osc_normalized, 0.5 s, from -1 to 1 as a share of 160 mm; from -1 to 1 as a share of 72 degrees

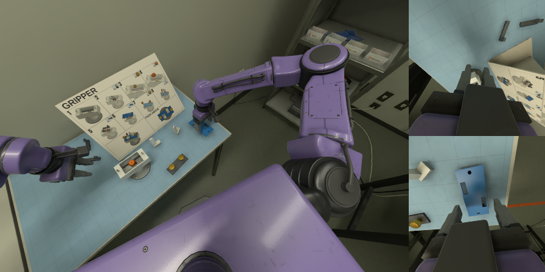R 473 -203 52, 0 0 -100, 38 -92 0, 76. L 425 276 139, 15 -6 -99, 94 -30 16, 28. Camera 110 -29 627, 45 -22 -86, -44 -90 0

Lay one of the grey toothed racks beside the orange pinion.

[0.000, 0.000, 0.000, 0.000, 0.000, 0.000, -0.62, 0.437, 0.129, -0.086, -0.192, -0.029, 0.689, 0.41]
